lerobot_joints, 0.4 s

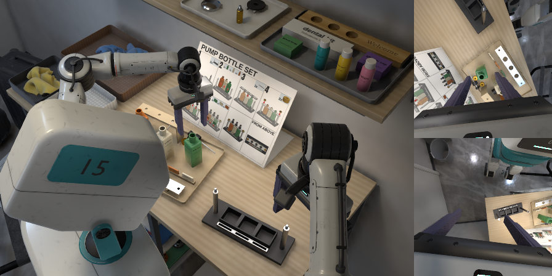R joints 141 34 -100 80 130 -115 52, 396 -194 470, 0 0 -100, 0 100 0, 128. L joints 125 56 -124 88 -71 87 -68, 486 378 210, -1 0 -100, -100 6 1, 72. Torso joints 376. Base. Camera 16 -464 1226, 35 57 -74, 84 -54 -1
{"right_j1.pos": 141.4, "right_j2.pos": 33.5, "right_j3.pos": -99.7, "right_j4.pos": 80.3, "right_j5.pos": 130.5, "right_j6.pos": -115.1, "right_j7.pos": 52.4, "right_grip.pos": 100, "left_j1.pos": 124.9, "left_j2.pos": 56.4, "left_j3.pos": -123.9, "left_j4.pos": 87.8, "left_j5.pos": -71.1, "left_j6.pos": 87.4, "left_j7.pos": -68.3, "left_grip.pos": 56, "t1.pos": 376.4, "forward.pos": 0.0, "left.pos": 0.0, "turn_left.pos": 0.0}

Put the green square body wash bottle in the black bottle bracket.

{"right_j1.pos": 141.3, "right_j2.pos": 33.6, "right_j3.pos": -99.7, "right_j4.pos": 80.4, "right_j5.pos": 130.5, "right_j6.pos": -115.1, "right_j7.pos": 52.5, "right_grip.pos": 100, "left_j1.pos": 118.1, "left_j2.pos": 58.2, "left_j3.pos": -121.5, "left_j4.pos": 86.1, "left_j5.pos": -75.0, "left_j6.pos": 84.3, "left_j7.pos": -63.5, "left_grip.pos": 56, "t1.pos": 376.8, "forward.pos": -0.3, "left.pos": 0.0, "turn_left.pos": 0.0}
